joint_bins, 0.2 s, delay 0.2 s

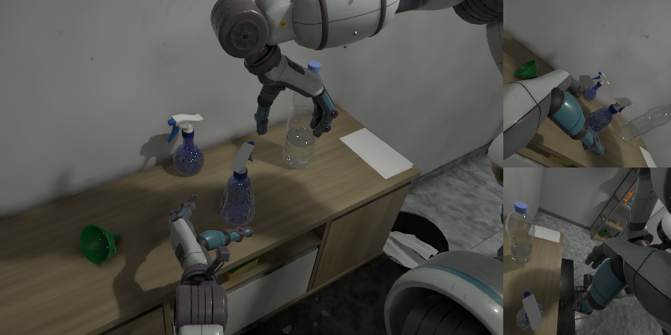R joints 169 -4 -111 82 -37 115 8, 571 151 346, 0 -1 -100, -43 -90 1, 90, tips 21 3 153, 34 113 154, 9 113 154. L joints 0 58 32 139 64 -29 83, 579 308 147, 41 -86 -31, -90 -43 1, 119, tips 21 14 152, 30 -128 154, 6 -130 155. Torso joints 305. Camera 30 639 889, 59 -44 -68, -54 -84 7

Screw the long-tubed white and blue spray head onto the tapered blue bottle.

done
